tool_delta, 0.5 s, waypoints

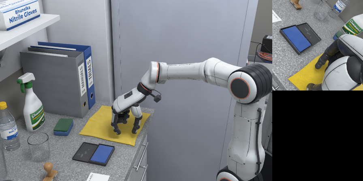R -46 759 1037, 1 100 -1, -100 1 -8, 26, tips 22 33 177, 22 99 178, 9 62 106, -14 58 94, -30 55 85. Camera 1717, 0 48 88, 100 0 0

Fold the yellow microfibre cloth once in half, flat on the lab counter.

R500500511500500499499t500500500i500500500m500500500r500499500l500500500
